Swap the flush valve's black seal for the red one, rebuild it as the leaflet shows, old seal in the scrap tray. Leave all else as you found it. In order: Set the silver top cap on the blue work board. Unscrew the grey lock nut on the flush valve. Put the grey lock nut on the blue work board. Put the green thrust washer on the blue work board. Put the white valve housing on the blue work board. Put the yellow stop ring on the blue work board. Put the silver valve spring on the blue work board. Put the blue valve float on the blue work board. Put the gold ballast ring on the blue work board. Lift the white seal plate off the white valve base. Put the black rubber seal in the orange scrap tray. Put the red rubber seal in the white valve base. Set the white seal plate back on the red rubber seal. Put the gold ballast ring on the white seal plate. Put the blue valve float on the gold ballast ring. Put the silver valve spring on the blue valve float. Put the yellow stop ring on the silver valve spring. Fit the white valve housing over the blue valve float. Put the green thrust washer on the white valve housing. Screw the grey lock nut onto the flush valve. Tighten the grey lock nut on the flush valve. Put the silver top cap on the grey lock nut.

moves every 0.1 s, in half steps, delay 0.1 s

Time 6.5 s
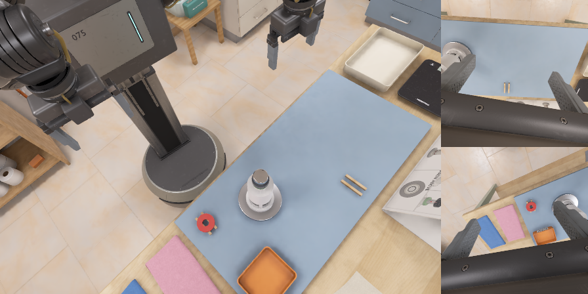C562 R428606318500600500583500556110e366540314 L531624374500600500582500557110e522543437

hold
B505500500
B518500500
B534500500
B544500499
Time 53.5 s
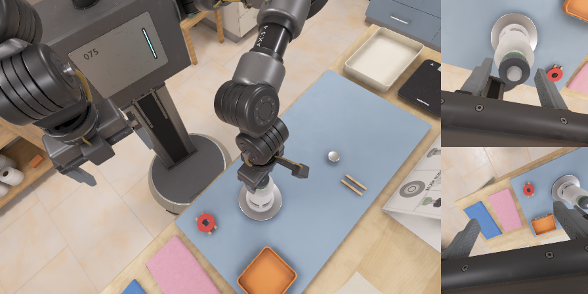C562 R441606299500600500583500556110e379539295 L506660307500600500426500432064e524571363

L500500500500556502500
L500498500500534502500
L500500502
hold
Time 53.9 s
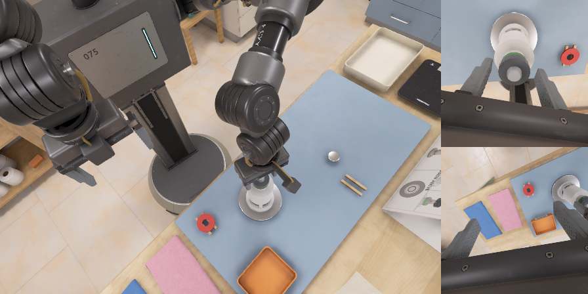C562 R441606299500600500583500556110e379539295 L506660307499600500409499459064e524570364

hold
L498500500
hold
hold
hold
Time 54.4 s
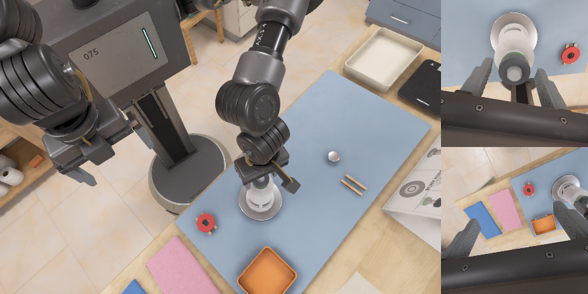C562 R441606299500600500583500556110e379539295 L506660307499600500409499459064e524570364

L500500500500500500495
hold
hold
L500500500500500500495
hold
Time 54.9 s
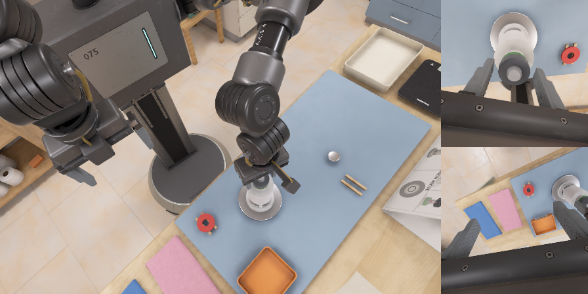C562 R441606299500600500583500556110e379539295 L506660307499600500409499459054e524570364

L500500500500500500495
hold
L500498500500500500495
hold
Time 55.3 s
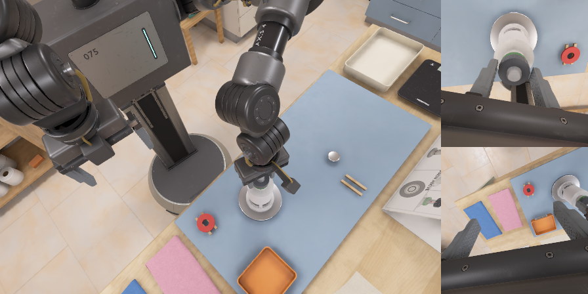C562 R441606299500600500583500556110e379539295 L506660307499600500409499459044e524570363

L500498500498500498495
hold
L500500500500500500500
L500500500500500500495
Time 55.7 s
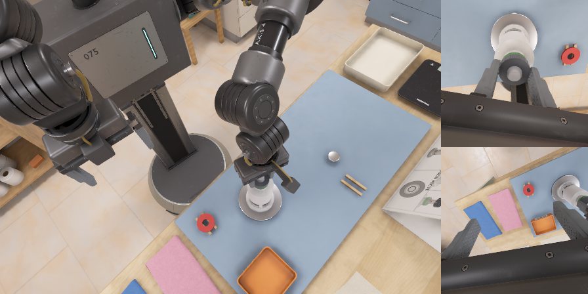C562 R441606299500600500583500556110e379539295 L506660307500600499409499459042e524570364

L500500500500500500500
hold
hold
L500500500500500500504
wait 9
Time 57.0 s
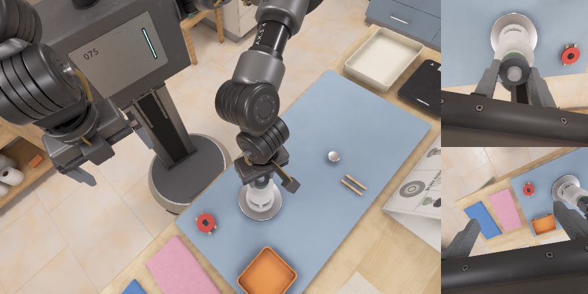C562 R441606299500600500583500556110e379539295 L506660307499600499409499459042e524570364

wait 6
L500500500500484500500
L500500500500454500500
L500500500500426500500
L500500500502414500500
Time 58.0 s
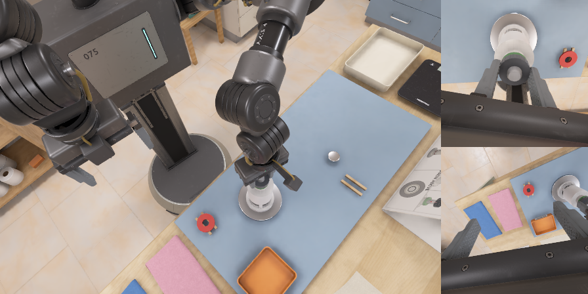C562 R441606299500600500583500556110e379539295 L506660307499600499418499442042e525571364

L500500500502412500500
L500500500500410500500
L500500500500410500500
L500500500500412500500
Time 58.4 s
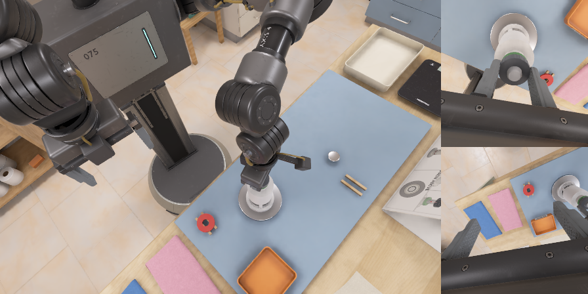C562 R441606299500600500583500556110e379539295 L506660307500600499465499406042e527575363

L500500500500412500500
L500500500500410500500
L500500500500410500500
L500500500500412500500
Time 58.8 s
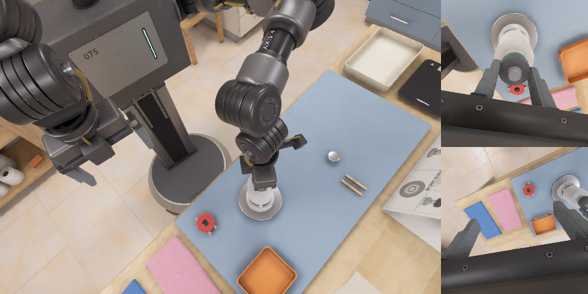C562 R441606299500600500583500556110e379539295 L507660307501600499524499403042e528579363

L500500500500412500500
L500500500500412500500
L498500500500412500500
L498500500500410500500
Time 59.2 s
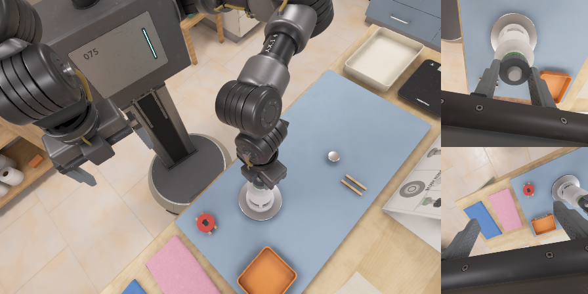C562 R441606299500600500583500556110e379539295 L507660306501600499574499433042e529582362

L500500500500412502500
L500500500500412502500
L500500500500412500500
L500500500500412500500
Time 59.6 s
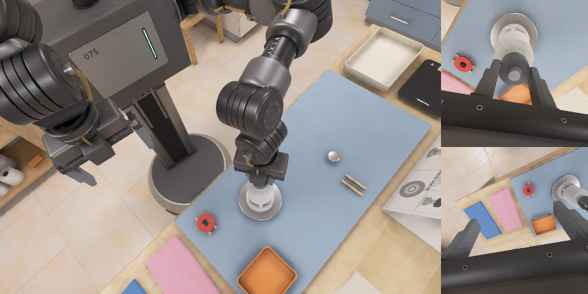C562 R441606299500600500583500556110e379539295 L507660306501600500599499486042e529584361

L500500500500410500500
L500500500500426500500
L500500500500458500500
hold
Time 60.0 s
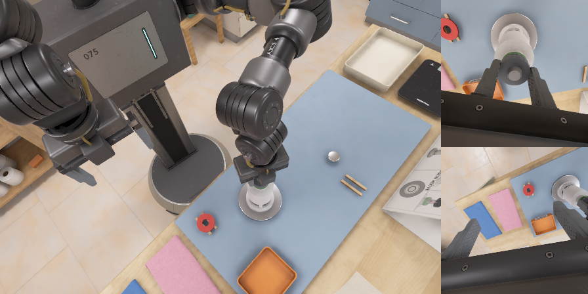C562 R441606299500600500583500556110e379539295 L507660307501600501592499539042e529583361

L500500500500498500500
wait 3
L500498500
hold
Le496488502
L500496500
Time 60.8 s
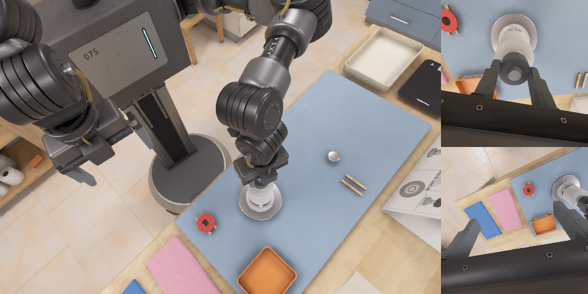C562 R441606299500600500583500556110e379539295 L507660307501600501591499541042e529583361

L500500500e500502500
Le502506498
hold
hold
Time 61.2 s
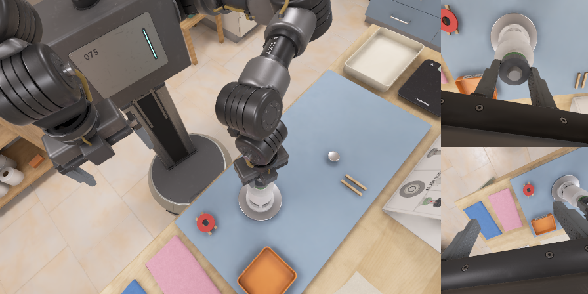C562 R441606299500600500583500556110e379539295 L507660307501600501591499541042e529583361

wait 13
L500500500500500500522
hold
hold
hold
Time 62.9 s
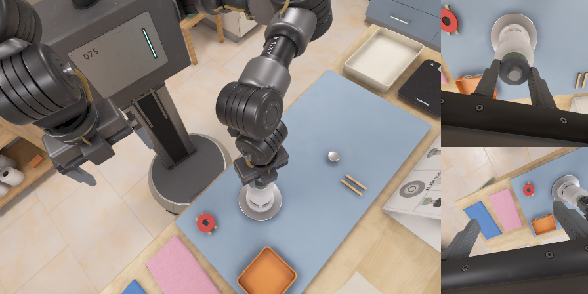C562 R441606299500600500583500556110e379539295 L507660307501600501591499541053e529583361

hold
hold
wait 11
L500500500500512500500
L500500500500536500500
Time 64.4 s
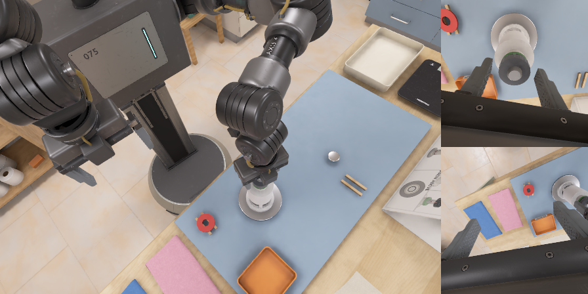C562 R441606299500600500583500556110e379539295 L507660307501600501591499541064e529583361

L500500500500558500500
L500498502500568500500
L500498502500568500500
L500500500500568500500
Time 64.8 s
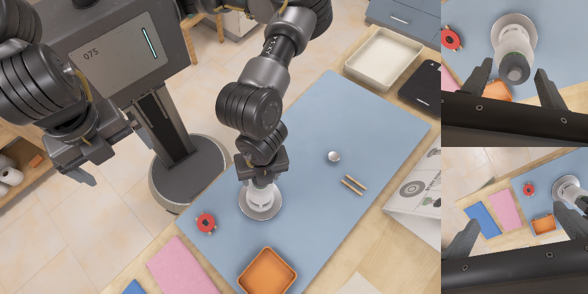C562 R441606299500600500583500556110e379539295 L507660307501600500600499504064e528581362

L500500500500568500500
L500500500500568500500
L500500500500568500500
L500500500500568500500
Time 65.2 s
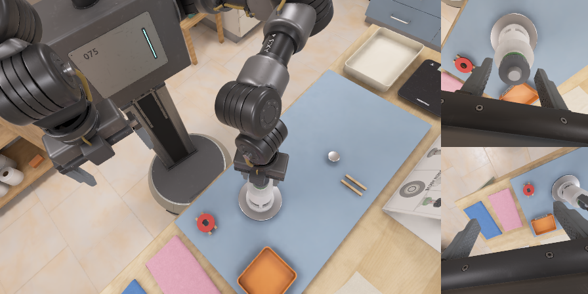C562 R441606299500600500583500556110e379539295 L507660306501600500591499459064e528580362

L500500500500568500500
L498498500500570500500
L498500500500570500500
L500500500500568500500
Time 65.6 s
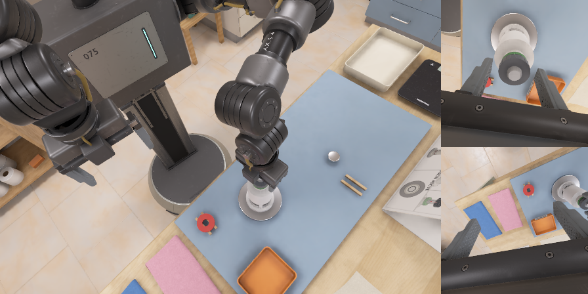C562 R441606299500600500583500556110e379539295 L506660306501600500563499423064e527578362

L500500500500568500500
L500498500500568500500
L500500500500568500500
L500500500500570500500
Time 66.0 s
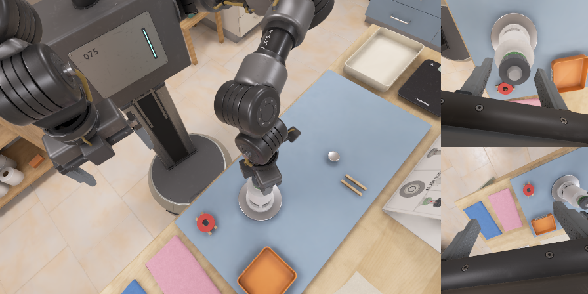C562 R441606299500600500583500556110e379539295 L506660306500600500522500403064e527576363

L500500500500570500500
L500498500500570500500
L500498500500568500500
L500500500500568500500
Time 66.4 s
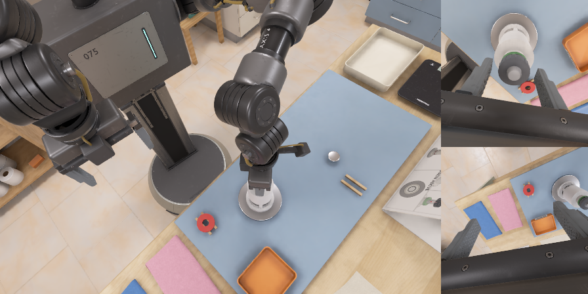C562 R441606299500600500583500556110e379539295 L506660306500600500475500403064e526574363

L498500500498568500500
L500500500498568500500
L500500500500568500500
L500500502500568500500
